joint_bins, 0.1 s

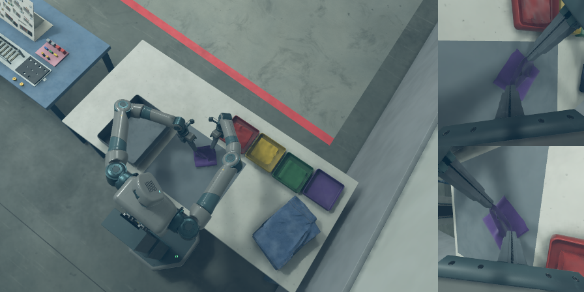R joints 87 1 -114 49 125 -91 -42, 618 -7 861, -49 -1 -87, 87 -8 -49, 2. L joints 76 43 -93 112 89 -56 67, 534 79 865, -4 -49 -87, 3 -87 49, 2. Torso joints 715. Base. Camera -34 -400 2976, 30 16 -94, 58 -81 5

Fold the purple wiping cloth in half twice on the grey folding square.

127 127 128 125 127 127 127 0 127 128 128 126 128 128 126 0 128 128 128 128
